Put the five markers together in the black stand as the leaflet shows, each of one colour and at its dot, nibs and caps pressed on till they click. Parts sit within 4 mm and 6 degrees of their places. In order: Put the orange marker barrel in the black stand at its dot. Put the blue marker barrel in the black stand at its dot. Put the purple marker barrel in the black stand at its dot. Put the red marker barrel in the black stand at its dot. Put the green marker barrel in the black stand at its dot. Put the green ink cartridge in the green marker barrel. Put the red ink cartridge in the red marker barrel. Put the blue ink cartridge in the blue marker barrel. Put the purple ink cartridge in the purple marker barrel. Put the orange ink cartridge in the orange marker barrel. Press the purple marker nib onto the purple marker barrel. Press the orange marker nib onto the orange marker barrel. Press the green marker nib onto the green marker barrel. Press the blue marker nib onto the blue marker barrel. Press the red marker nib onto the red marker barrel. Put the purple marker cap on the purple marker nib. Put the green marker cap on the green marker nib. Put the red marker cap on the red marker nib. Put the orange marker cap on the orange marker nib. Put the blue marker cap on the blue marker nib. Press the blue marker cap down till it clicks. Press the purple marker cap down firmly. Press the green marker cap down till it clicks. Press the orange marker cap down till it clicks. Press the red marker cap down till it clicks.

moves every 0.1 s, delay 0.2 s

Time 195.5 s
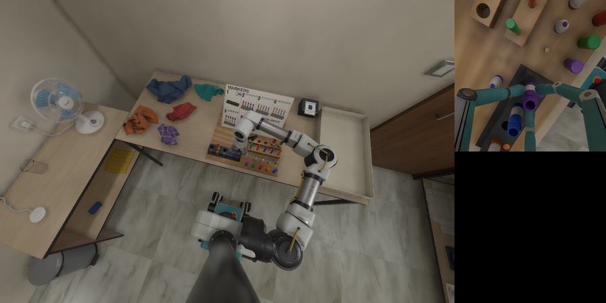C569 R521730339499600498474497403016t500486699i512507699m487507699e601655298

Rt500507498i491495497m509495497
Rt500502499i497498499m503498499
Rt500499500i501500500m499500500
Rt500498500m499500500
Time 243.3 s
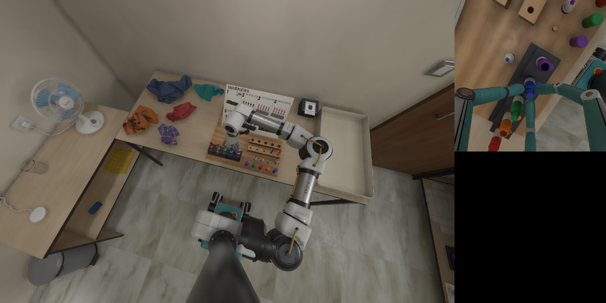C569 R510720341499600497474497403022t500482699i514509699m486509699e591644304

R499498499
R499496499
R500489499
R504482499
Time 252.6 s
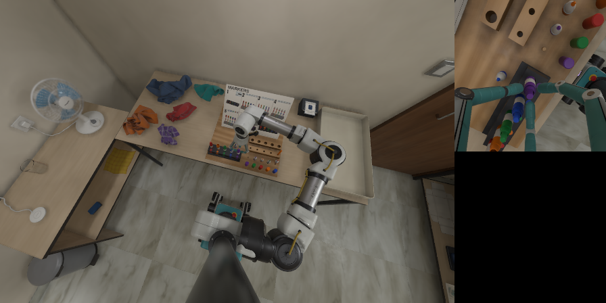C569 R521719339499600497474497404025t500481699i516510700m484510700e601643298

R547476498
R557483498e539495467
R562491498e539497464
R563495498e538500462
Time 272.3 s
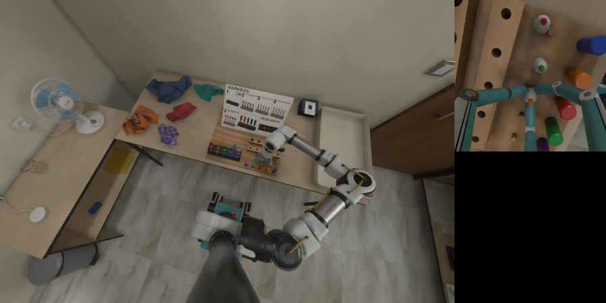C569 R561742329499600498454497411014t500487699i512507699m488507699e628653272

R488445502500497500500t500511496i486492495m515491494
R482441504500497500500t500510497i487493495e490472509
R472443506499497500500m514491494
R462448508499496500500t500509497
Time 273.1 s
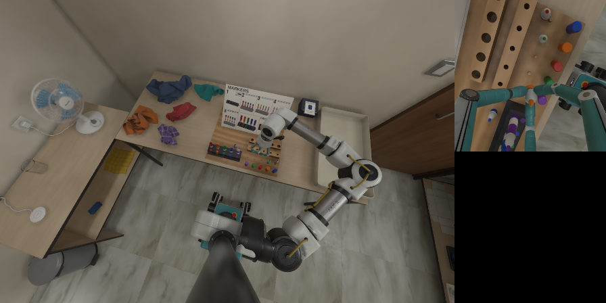C569 R548710333499600497460497408012t500489698i511506699m488507699e620637280

R437491516500497500500t500507498i491496497m511494496
R436495516500497500500t500505498i492497497m509494496
R436499516501496501500t500504499i493497498m508495497e449496530
R436502516501496501500i494498498m507496497
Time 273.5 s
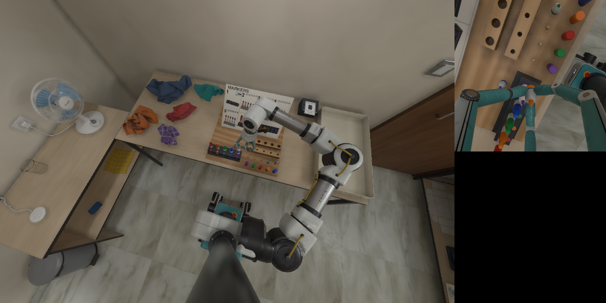C569 R527704338500600497464497407012t500489699i511506699m488507699e604633294

R438506515501496501500m508496497
R441511514501496500500
R449515512501496500500t500504499m507496498
R459517509501497500500i495498499
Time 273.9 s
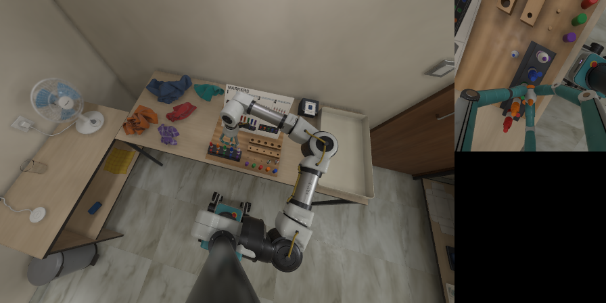C569 R505704343499600497469497405013t500488699i511507699m488507699e585632304

R473517505501497501500t500503499
R485515503i496498499m506497498
R494510501t500502499i497499498m505497498
Rt500501500i498499499m504498499
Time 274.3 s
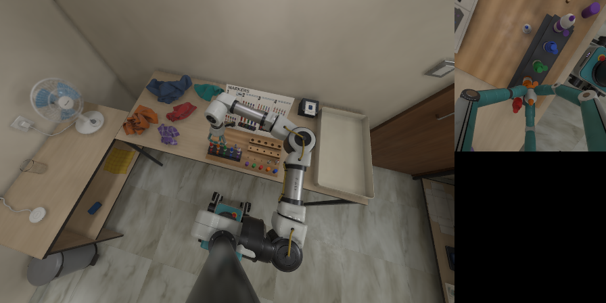C569 R490710347500600497473497404013t500488699i511507699m488507699e571636309

hold
Rt500505499i493497498m509495497
Rt500505498m508495497
Rt500503499i496499499m506497498
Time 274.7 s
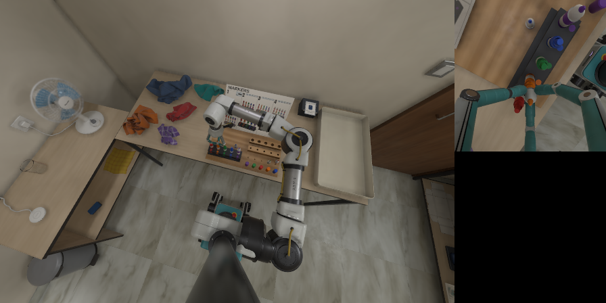C569 R489713347499600498474498404014t500488700i511507699m488507699e570637309

R498501500t500502499i498499499m505498498
R498502501m504498498
R498505500
R499507499t500504499i493498498m508495497
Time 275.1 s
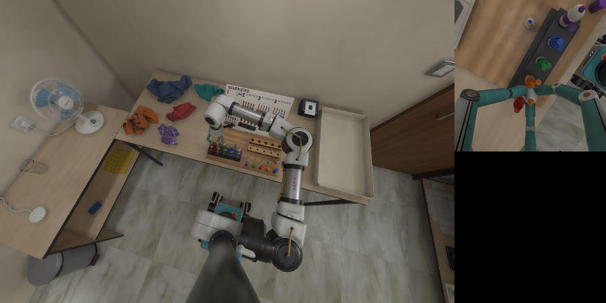C569 R489713347499600498473498404013t500488699i511507699m488507699e570637309

R499509499t500507498i489495497m512493496
R499510499t500508497i488495496m513492495
R499511499i490495497m511493496
R499511499t500506498i492496497m510494496
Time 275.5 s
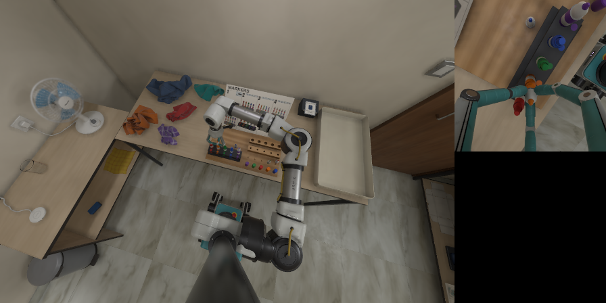C569 R488715348499600498473498404013t500489699i511507699m488507699e570639310

R499511500t500505499m509495497
R498509500
R498506500i493497498
R499505499t500505498i494498498
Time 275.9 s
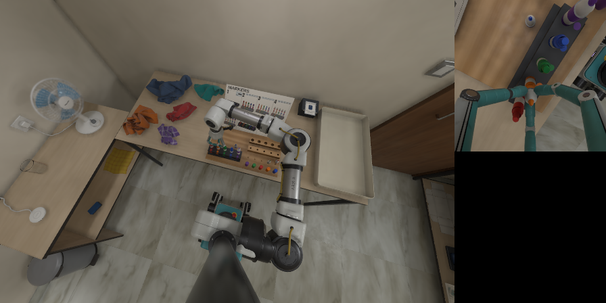C569 R489719348499600498473498404012t500489699i511507699m488507699e570641310

Rm508496497
Rt500504499
Rt500507498i490496497m513493495
Rm512493496
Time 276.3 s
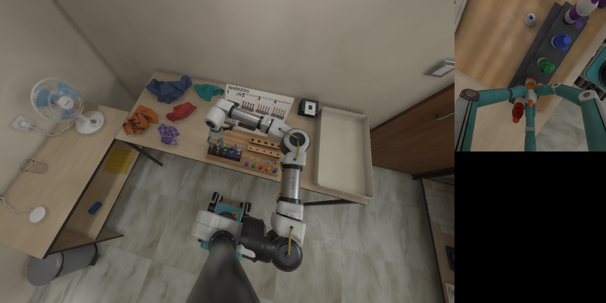C569 R488720348499600498473498404012t500489699i511507698m488507699e570641311

R499502499t500502499i497499499m504498499
R499501499t500499500i501500500m499500500
R499500499t500498500i502501500m499501500
R499497499t500498500i502501500m498501500
R499489499500499499500t500498500i502502500m498501500
R499479499t500496500i503502500m496502500
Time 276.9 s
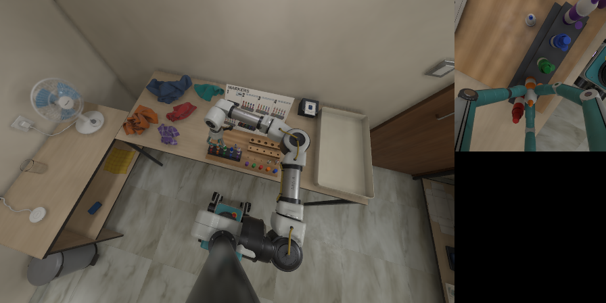C569 R488720348499600498473498404016t500487698i512507698m487508698e570641310

R502466498500498500500t500495501i503502501m497502501
R509458496500497500500t500496501i503501501
R525461493500497500500t500497501
R540471489500497500500
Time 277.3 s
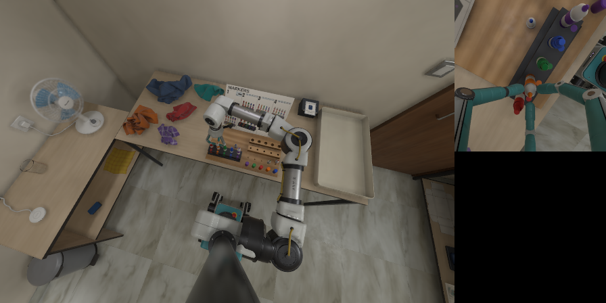C569 R489714347499600498475498403024t500483699i515509698m483510699e570638310

R554484486500497500500t500499500i501501500
R559492485499497500500
R560497485499497500500
R559498485
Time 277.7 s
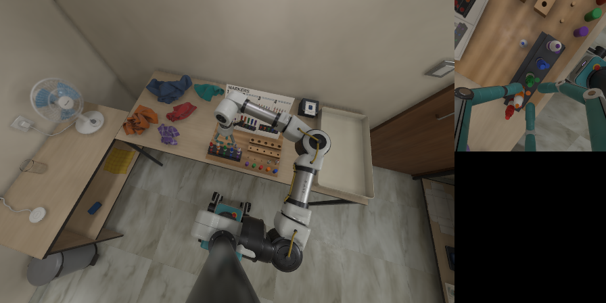C569 R501703345499600498478498402027t500480700i517510699m482510699e583633305

R559499483499497499500
R559499482
R560501481500497499500e548503463
R560503482500497499500
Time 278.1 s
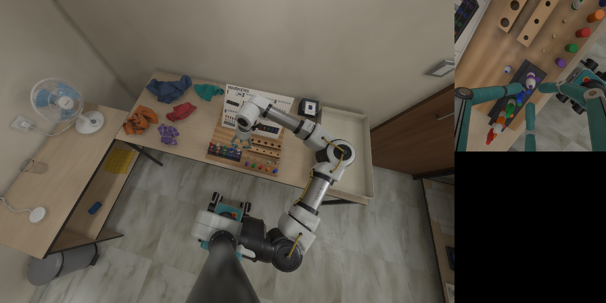C569 R525702339499600498482498402028t500480700i517510699m482510699e602634295

R560508483500497499500
R558513485499497499500
R556521485499497500500
R552528486
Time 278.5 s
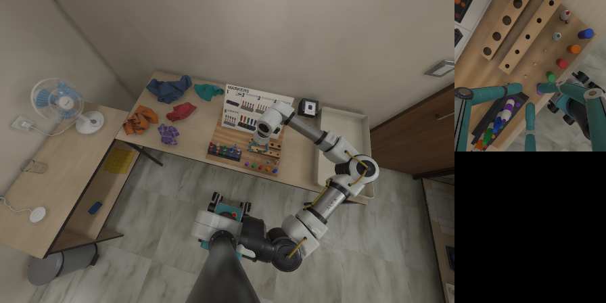C569 R547705333499600498486498401028t500480700i517510699m482510699e619635282

R546537486500497499500
R538545488500497499500e522522469
R528552491500497499500e516521476
R519554494500497500500
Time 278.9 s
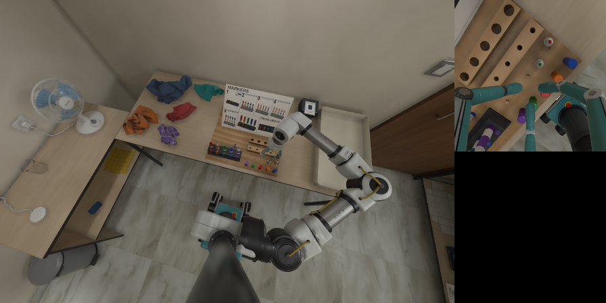C569 R565716328499600498489498401028t500480700i517510699m482510699e630643268

R510550496
R505544498500498499500
R501533499500498499500
R500524500
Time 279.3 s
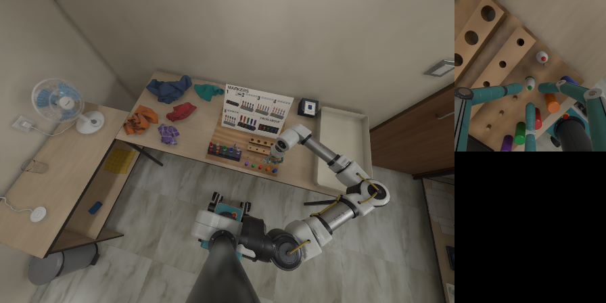C569 R572735327499600497492497400028t500480700i517510699m482510699e634651262

R499513500501499500500
R499505500501499500500
hold
hold
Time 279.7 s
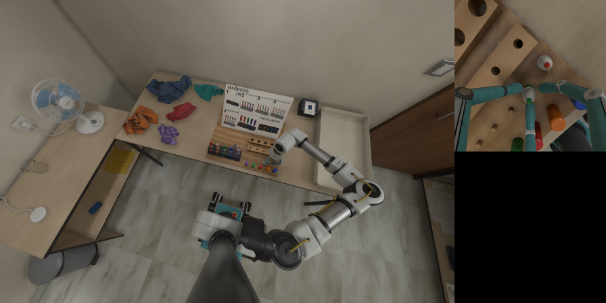C569 R572743327500600497494497400028t500480700i517510699m482510699e634655263

Rt500503500i499499500m502499500
Rt500505500i497498500m504498500
R498499500t500505500m504498500
Rt500504500i497498500m504497500
Ri497498500m503498500
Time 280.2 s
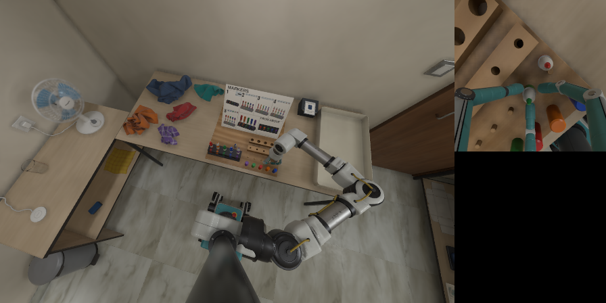C569 R572743327500600498495498400023t500483700i516510699m484509699e634655263

Rt500505498i495497498m505497498
Rt500513495i485491494m516491493
Rt500517493i479488491m521488490
Rt500515495m519489492
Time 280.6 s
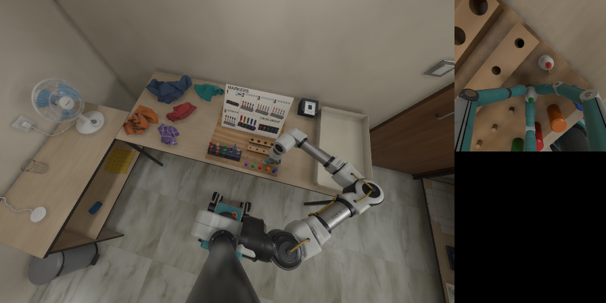C569 R572743327500600498495498400016t500487700i513508699m488507699e634655263

hold
Ri479487491m519490492
Ri480487491
R499497500t500513496i481488492m518491493
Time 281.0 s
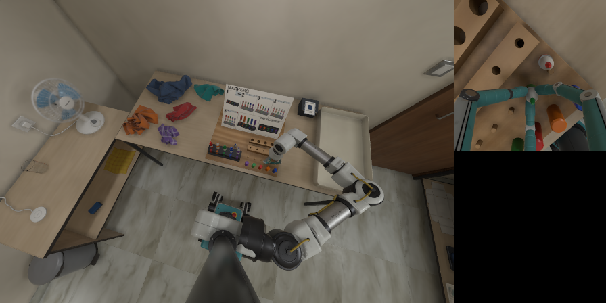C569 R572743327500600498495498400011t500490698i512507698m490505698e634655263

R499490499i482489492m517491493
R499480499t500512496i482490493
R498466500500501500500i483490493m516492494
R496454501500502500500t500511496i484490493m515493494
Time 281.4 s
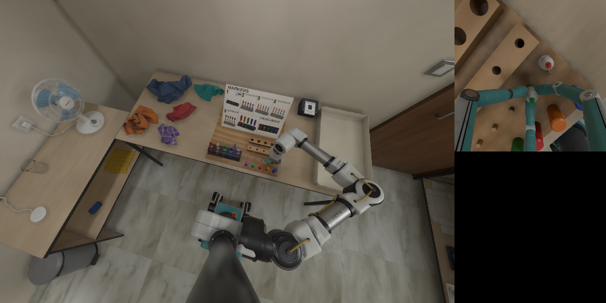C569 R572743327500600498495498400011t500490698i512507698m490506698e634655263

R489444502500503500500t500510497i485491494m514493495e496476505
R482441503500503500500e493472509
R471443506499503500500
R463448508499503500500m514493495
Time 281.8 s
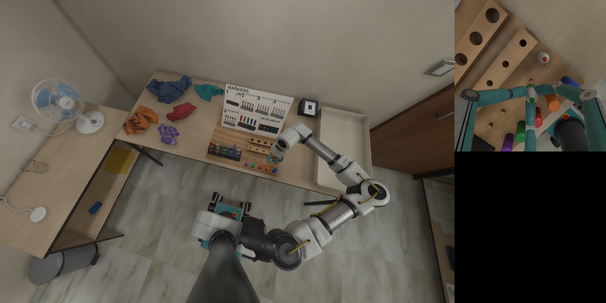C569 R571728327500600498493498400011t500490698i512507698m490506698e634649263

R453458510499504500500t500509497i486492495m513494495
R446467512500504499500t500508497i487493495m512495496
R440478513500504500500i488493495m511495496
R438487514500503500500t500507497m510495496
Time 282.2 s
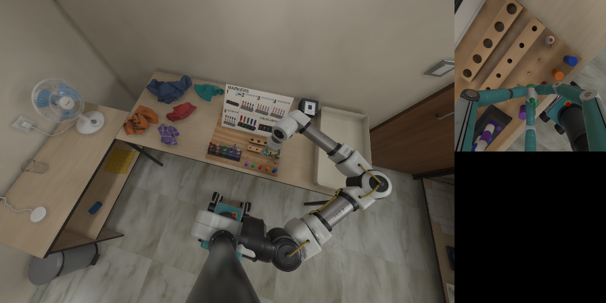C569 R559710330499600497489497401011t500489699i512507699m490506699e628640271

R436495515500504500500t500507498
R435499515500504500500t500508498i486492495m512494496e456493538
R435501514501504500500t500510496i483491493m514493494
R437503514501503500500t500510496
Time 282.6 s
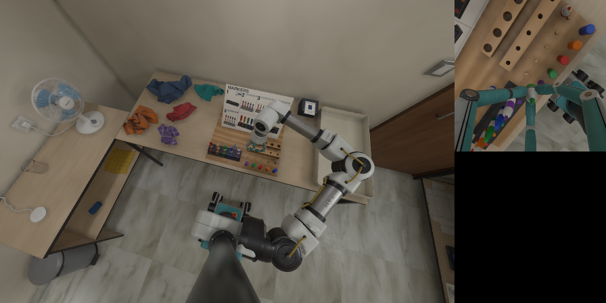C569 R538704335500600497484497401012t500489698i512507699m490506699e614636287

R438506514501503500500t500509497i486492494m513494495
R441510514500504501500i484490493m514494494
R449513512500504501500t500510497i482489493m515493494
R459515509501504501500i482490493
